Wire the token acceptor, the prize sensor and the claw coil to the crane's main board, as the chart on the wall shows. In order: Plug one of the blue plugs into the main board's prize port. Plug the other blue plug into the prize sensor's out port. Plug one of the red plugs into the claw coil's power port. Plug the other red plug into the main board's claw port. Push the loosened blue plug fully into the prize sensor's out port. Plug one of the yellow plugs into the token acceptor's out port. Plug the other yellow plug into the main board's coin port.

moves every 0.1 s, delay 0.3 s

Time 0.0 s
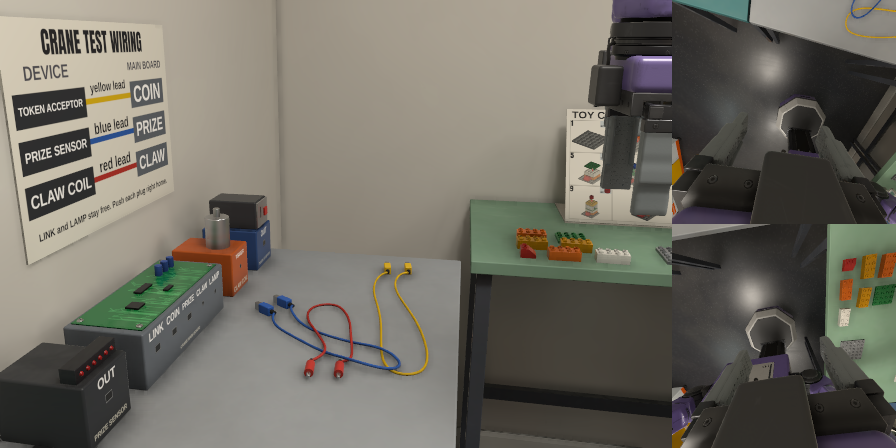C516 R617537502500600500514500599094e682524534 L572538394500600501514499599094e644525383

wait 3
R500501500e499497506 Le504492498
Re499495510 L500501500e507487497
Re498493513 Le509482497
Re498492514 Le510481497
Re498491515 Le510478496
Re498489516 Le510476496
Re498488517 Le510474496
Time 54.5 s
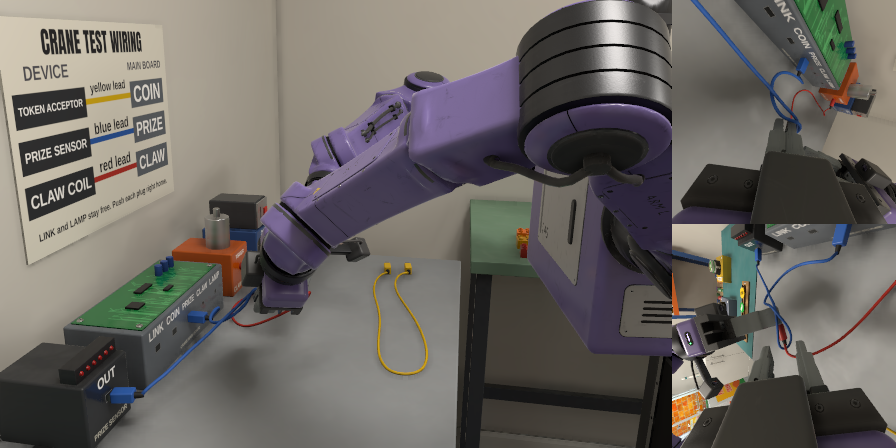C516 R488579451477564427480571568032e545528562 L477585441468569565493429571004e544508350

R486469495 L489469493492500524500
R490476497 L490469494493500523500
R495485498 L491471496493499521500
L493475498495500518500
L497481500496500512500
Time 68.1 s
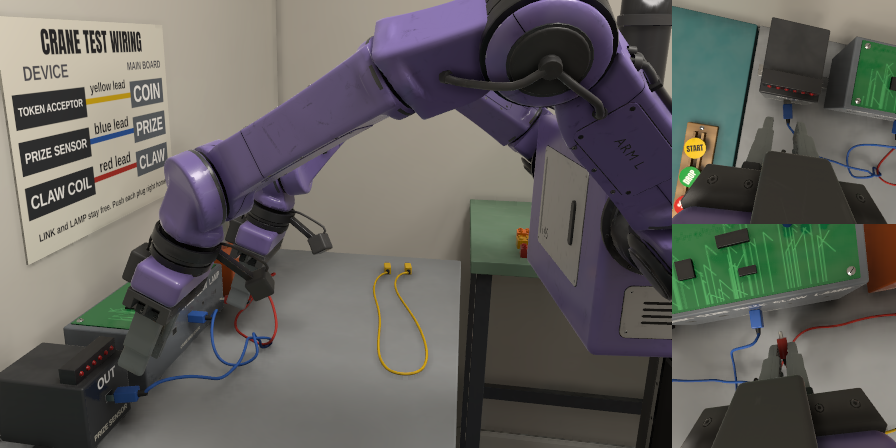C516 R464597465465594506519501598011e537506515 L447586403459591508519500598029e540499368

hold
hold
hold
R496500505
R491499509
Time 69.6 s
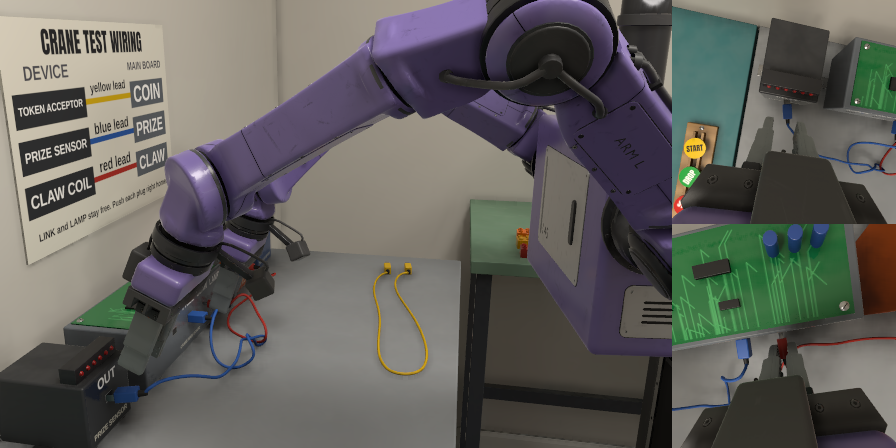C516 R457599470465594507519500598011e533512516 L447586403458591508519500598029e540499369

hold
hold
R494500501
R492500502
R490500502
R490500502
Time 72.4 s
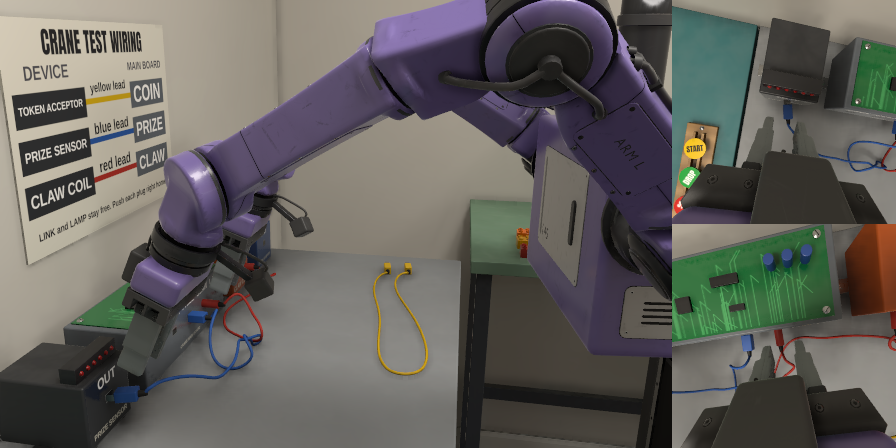C516 R459590473465594501517505598029e536508521 L447586402458591508519500598029e540499369

R537484553476487500500e554540592 L496524504
R537484554476487501500e559550581 L494531504
R536484555475487501500e561556567 L493531504
R537484556475488502500e563558553 L493525503
R536483554476488502500 L495519502
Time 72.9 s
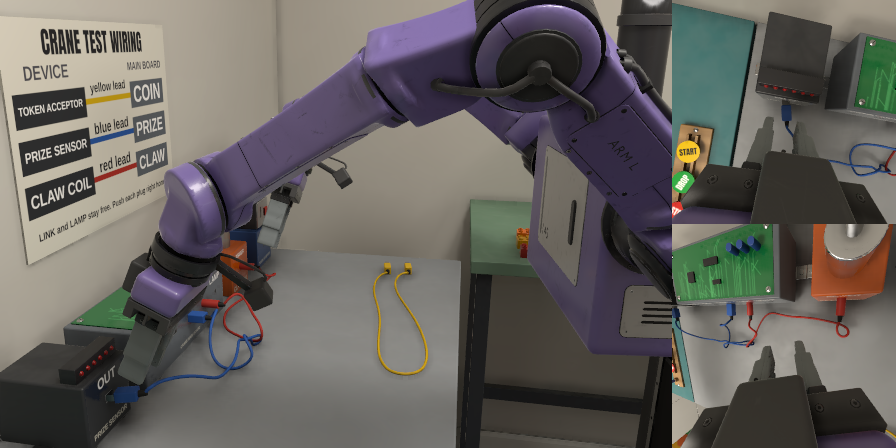C516 R473583493469589468501534594029e554513561 L447589403459591508519500598029e538501369

R533484548479490503500 L497512498
R527487539482492502500 L498507496
R517492525488495502500
hold
L500501499
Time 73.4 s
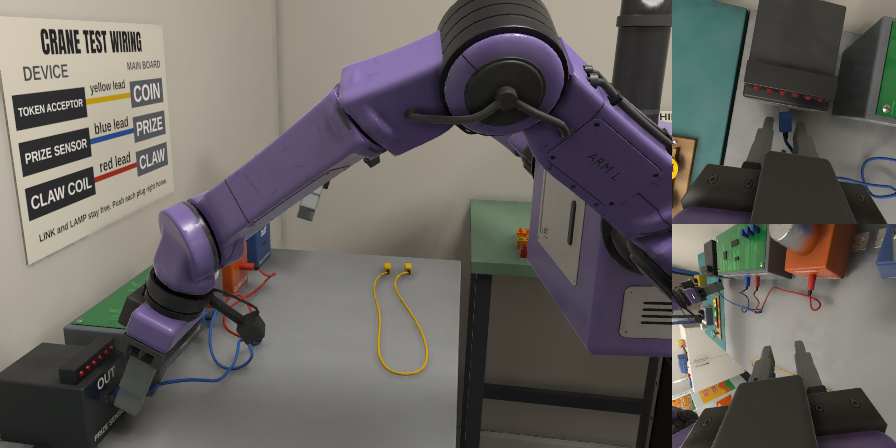C516 R489575518475569432483566574029e579535583 L444600405459591508519500598029e533506372

R500501500500499499500
hold
hold
L500500500500501500471
hold
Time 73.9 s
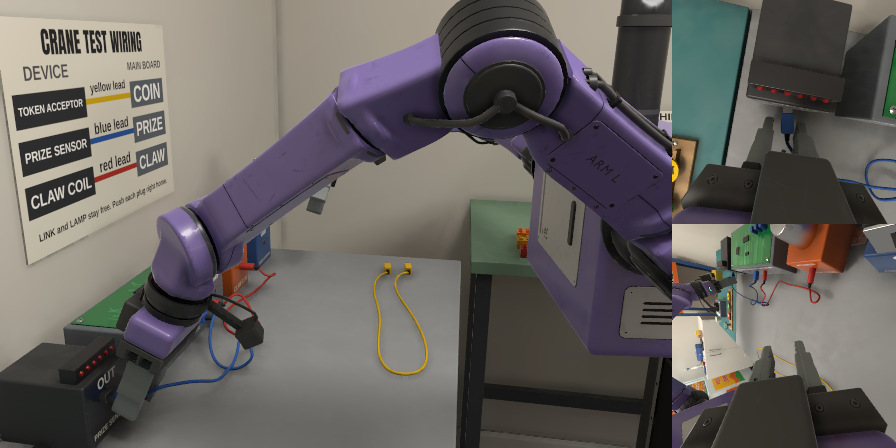C516 R492574522477564426480571568029e585541586 L444600404458591508519500598029e533506372

hold
hold
hold
hold
L497500500500500501500
L494500501500500503500
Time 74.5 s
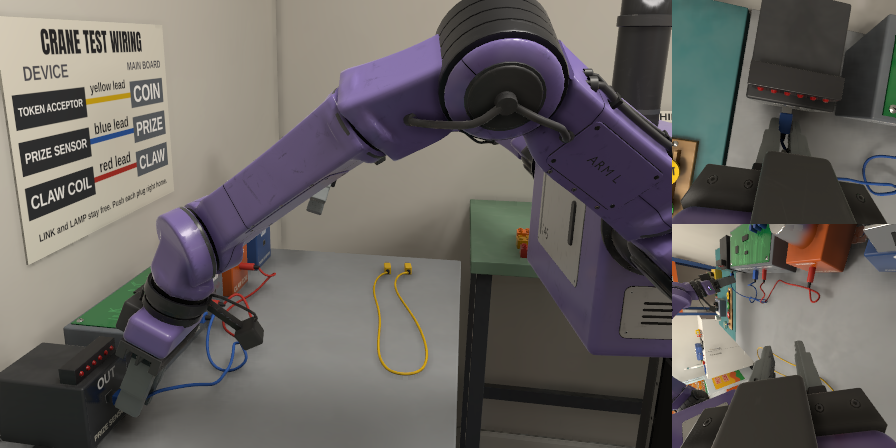C516 R492574522477564426480571568029e585541585 L444600404458591508519500598015e533506372

hold
hold
L496499500
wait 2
L494499501
L492500502
L490500502
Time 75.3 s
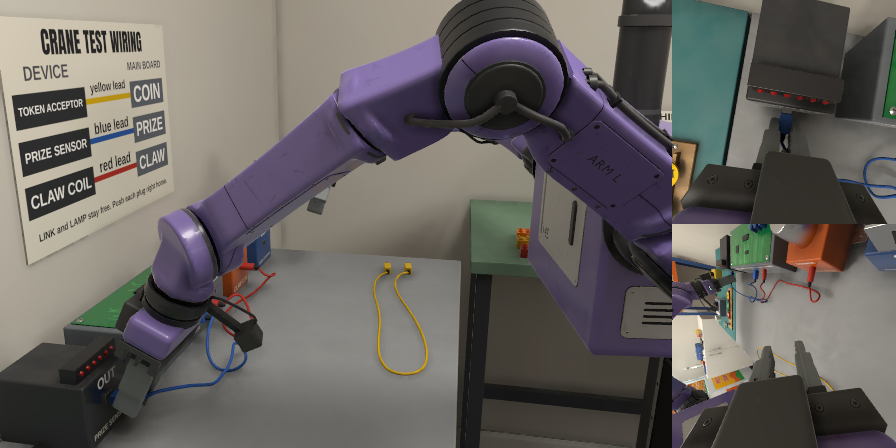C516 R492574522477564426480571568029e585541585 L443600404457590508519501598015e532506372

L489500502
hold
hold
L498500500
L501500500
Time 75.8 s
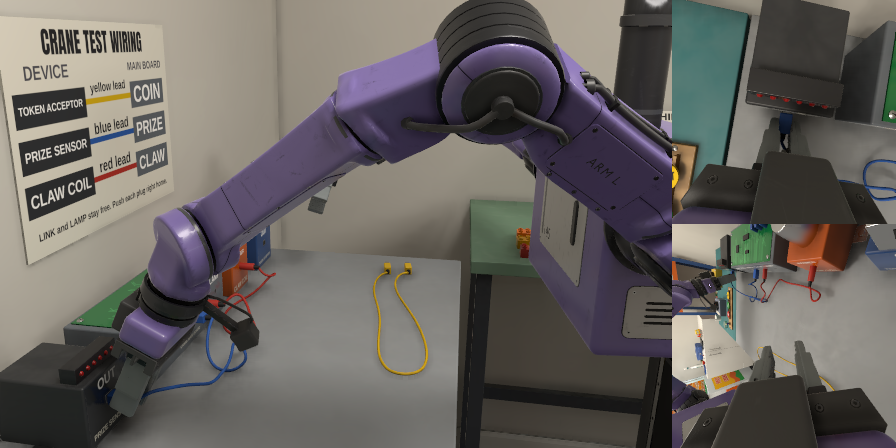C516 R492573522477564426480571568029e585541585 L442600404457590508519501598015e531507373

L502500500
hold
hold
hold
L501500500501500500514
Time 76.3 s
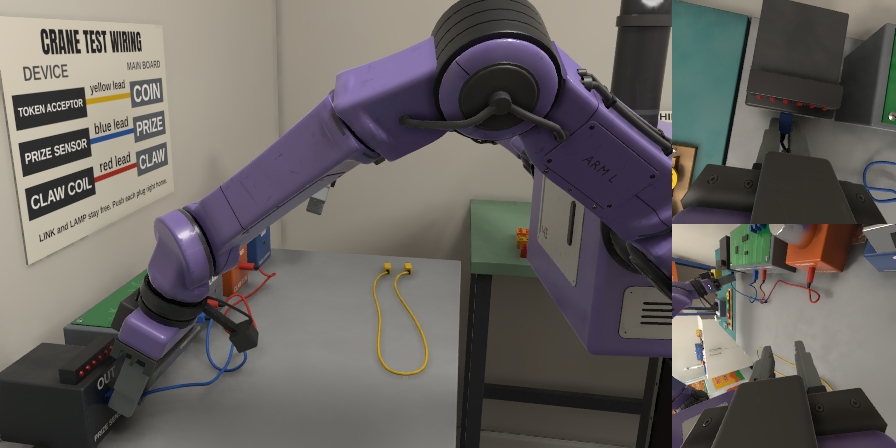C516 R492574522477564426480571568029e585541585 L442600404456590508519501598015e532506373

hold
hold
hold
L502492500
L506478500499501500500
L517467504498505499500
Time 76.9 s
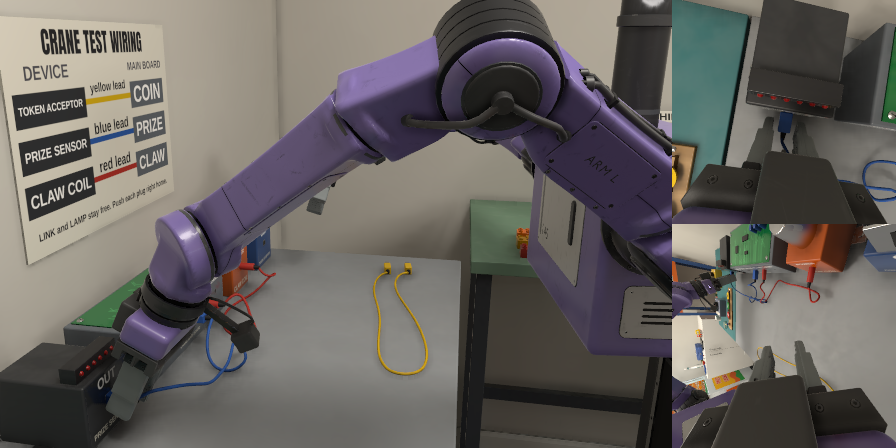C516 R492574522477564426480571568029e585541585 L442600404456589509519500598029e532506372

L532464513497511497500
L546471522496518495500
L553479528495523494500e524483483
L557485531495525494500e522488483
L557487532495526494500
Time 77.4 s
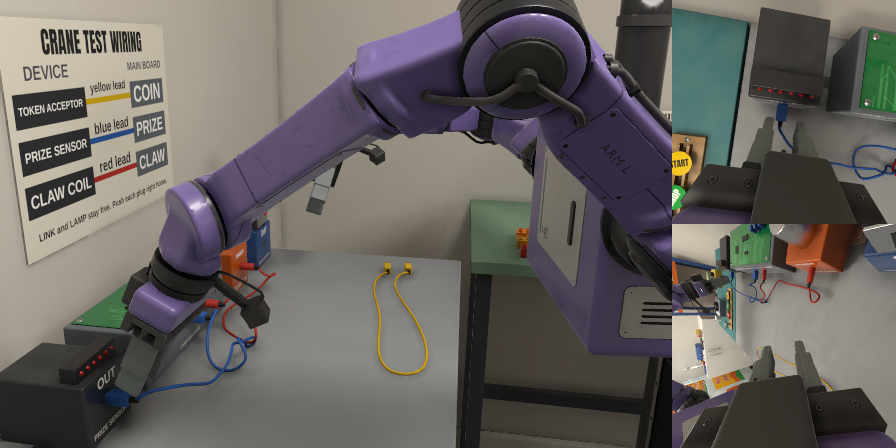C516 R492574522478564426480571568029e585541585 L445593405457590509522501598029e537501370

R500500500 L558488533496527494500
L558487533497528495500
L558488533498528495500
L558488533498527495500e511499486
L558488533499527495500
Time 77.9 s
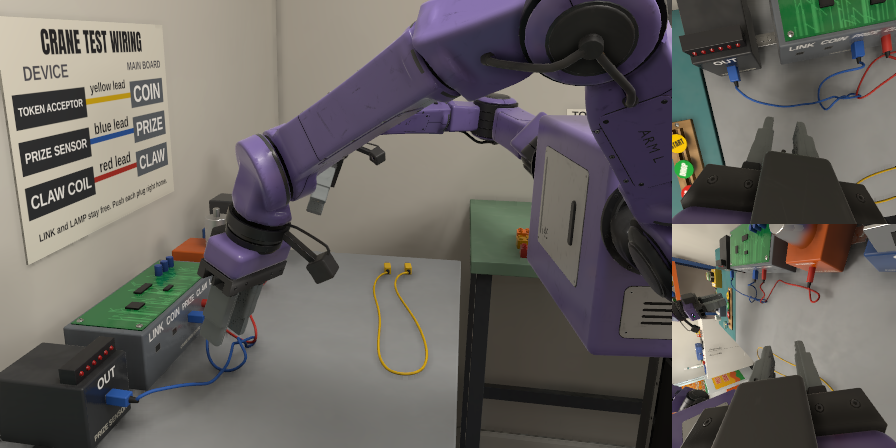C516 R492574522478564426480571568029e585541585 L468585417467593515553505585029e547495364

L558487533500527496500
L554488530501526497500
L546490526501522498500
L533493519501516498500
L518496511
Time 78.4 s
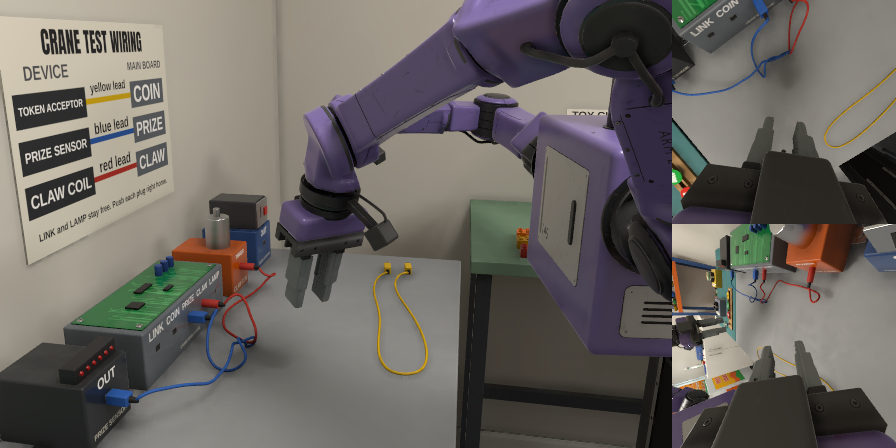C516 R492574522477564426480571568029e585540585 L492579431481596522582503557029e553494359

hold
L502500501
hold
hold
B500500496
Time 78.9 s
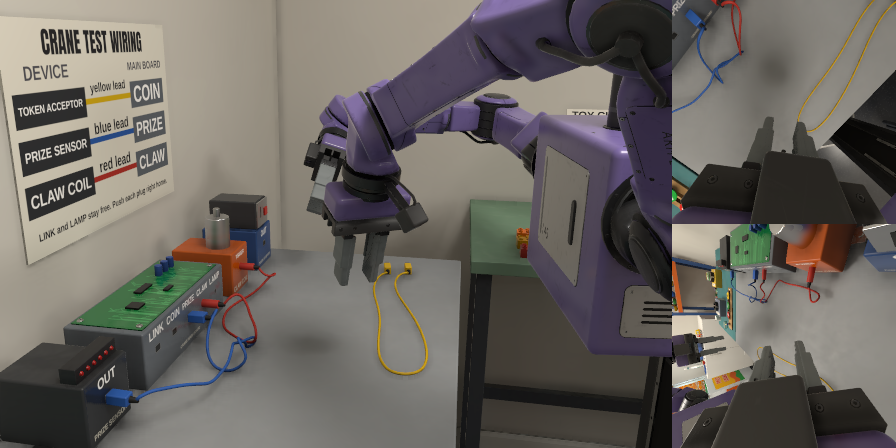C516 R492574522477564426480571568029e585540585 L508576440489596527594501535029e554494358

B500500484
B500500467
R501500502 L500500501500501500500 B500500450
B500500438
L500499502 B500500430
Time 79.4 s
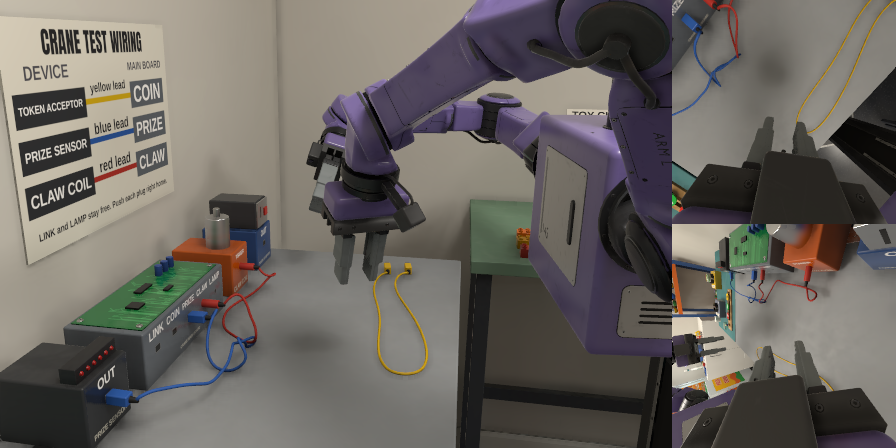C516 R493574524476564427481571568029e587540586 L508576441490596528594500534029e553494358

R501499501 B500500427
B500500429
B500500437
B500500449
R499500499 B500500465
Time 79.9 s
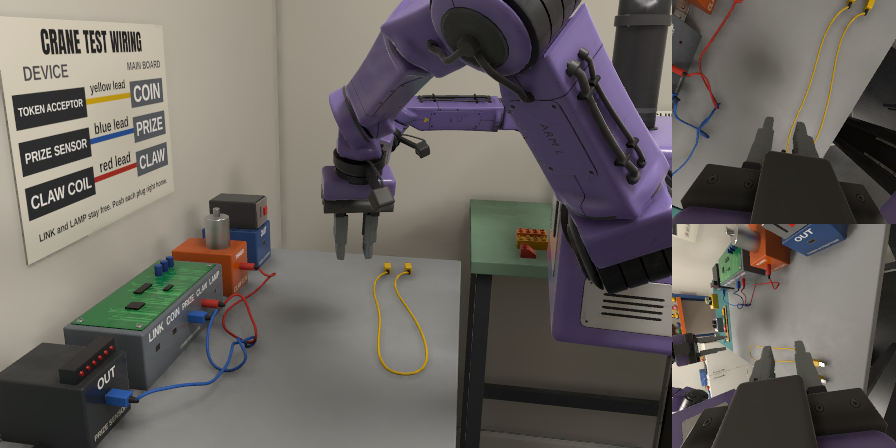C516 R514574550460564434498571571029e616541588 L508576466497596529600500509029e534494373

B500500483
R498500498 L500501498
R498500498
L500500498
hold
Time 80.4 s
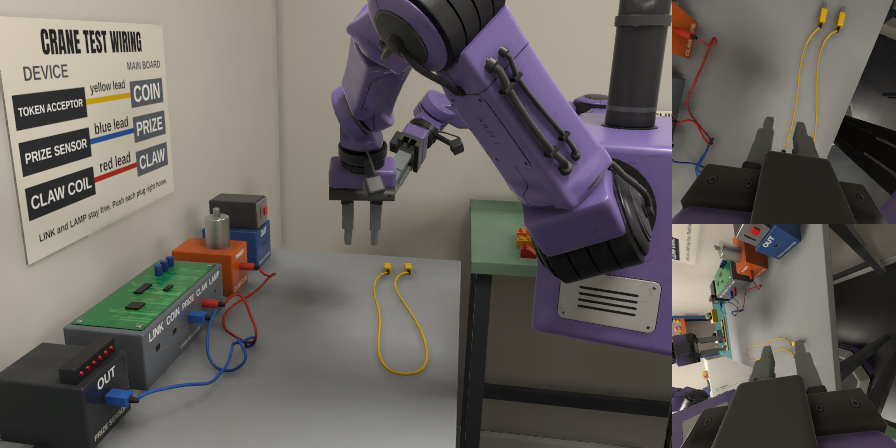C516 R528574562451564440507571570029e638541585 L511576480501596529600500496029e522494386

hold
L500500500
hold
hold
R500488500500500500503 L506504515500500500497
R500477500 L513509532
